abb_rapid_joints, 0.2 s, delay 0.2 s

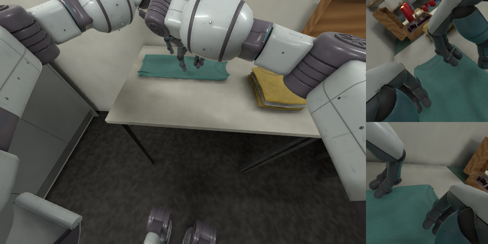R joints 122 4 -85 87 49 -115 117, 786 148 66, 6 -2 -100, 71 -70 6, 46, tips 21 25 153, 30 91 155, 5 92 154. L joints 123 46 -84 71 118 -67 -58, 896 248 71, 6 -5 -100, -24 97 -6, 46, tips 21 -25 154, 30 -91 155, 6 -91 155. Torso joints 276. Base. Head 17 57. Camera 246 20 411, 52 16 -84, 29 -96 0
T_ROB_R: MoveAbsJ [121.8,4.3,-84.9,86.7,48.9,-115.3,117.1], vmax, fine, tool0;
T_ROB_R: g_MoveTo 45.8;
T_ROB_R: Set_thumb [21.4,25.0,153.0];
T_ROB_R: Set_index [29.9,91.0,154.8];
T_ROB_R: Set_middle [5.5,91.5,154.5];
T_ROB_L: MoveAbsJ [123.0,45.6,-83.7,70.5,118.3,-66.5,-57.9], vmax, fine, tool0;
T_ROB_L: g_MoveTo 45.9;
T_ROB_L: Set_thumb [21.4,-24.9,153.5];
T_ROB_L: Set_index [29.5,-91.2,154.7];
T_ROB_L: Set_middle [5.8,-91.2,154.8];
Set_torso [276.0];
Set_base [0.0,0.0,0.0];
Set_head [17.0,56.8];

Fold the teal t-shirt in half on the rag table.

T_ROB_R: MoveAbsJ [124.9,-0.2,-88.4,80.1,57.7,-115.5,125.0], vmax, fine, tool0;
T_ROB_R: g_MoveTo 45.6;
T_ROB_R: Set_thumb [21.6,25.5,153.0];
T_ROB_R: Set_index [29.9,90.5,154.8];
T_ROB_R: Set_middle [5.5,91.1,154.4];
T_ROB_L: MoveAbsJ [123.4,37.7,-83.4,58.9,120.5,-76.7,-70.0], vmax, fine, tool0;
T_ROB_L: g_MoveTo 45.7;
T_ROB_L: Set_thumb [21.5,-24.6,153.5];
Set_base [-0.1,0.0,0.0];
